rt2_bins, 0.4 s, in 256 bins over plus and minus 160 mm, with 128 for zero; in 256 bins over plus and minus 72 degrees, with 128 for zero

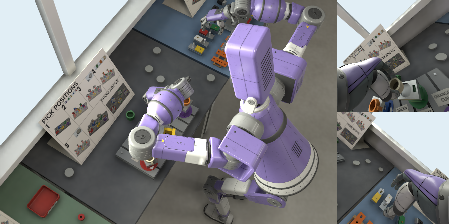R 440 -392 182, 0 0 -100, 98 18 0, 63, tips 15 8 125, 23 86 125, 6 86 126, -10 40 66. L 470 65 142, 4 11 -99, -99 -14 -5, 31, tips 14 -22 124, 24 -69 125, 6 -68 125, -10 -43 56. Base. Camera 32 742 1623, 22 -40 -89, -85 -52 2

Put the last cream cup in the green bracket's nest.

0 128 128 128 128 128 128 88 128 128 128 128 128 128 128 128 128 128 128 128 125 122 120 128 128 128 211 128 128 128 128 128 128 128 128 128 128 128 128 128 128 128
